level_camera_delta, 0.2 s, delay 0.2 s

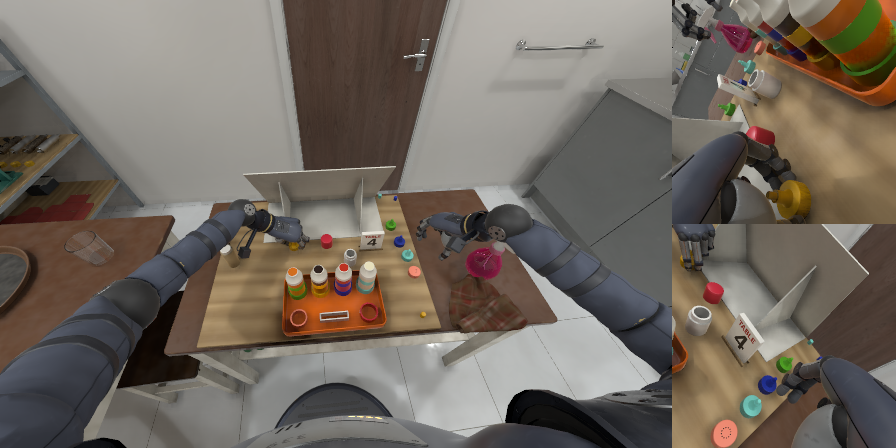R 261 549 379, 0 100 0, -47 0 88, 60, tips 15 9 124, 24 84 126, 7 84 125, -10 40 66, -21 39 59. L -139 671 469, 3 96 29, -100 0 9, 28, tips 15 -24 124, 24 -67 125, 6 -66 125, -10 -40 61, -21 -40 55. Base. Camera 701, 0 77 64, 100 0 0

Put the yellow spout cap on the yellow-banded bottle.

R500500500500500500501t500500500i500501500m500500500r500500499l500500500 L513453480500484501485t502485496i499509497m500506498r500499495l500499497 B500500500
